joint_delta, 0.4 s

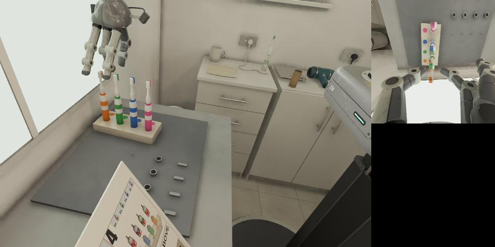R joints 21 52 13 67 -28 73 -116, 736 -148 276, 1 5 -100, 7 100 5, 34, tips 0 -30 175, 30 106 170, 0 27 178, -30 107 170. Torso joints 905. Base. Camera 429 451 523, 9 -81 -58, -98 -18 10

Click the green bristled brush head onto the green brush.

R515417506559501533485536t500483500i500518487m500518500r500516487 B500500500
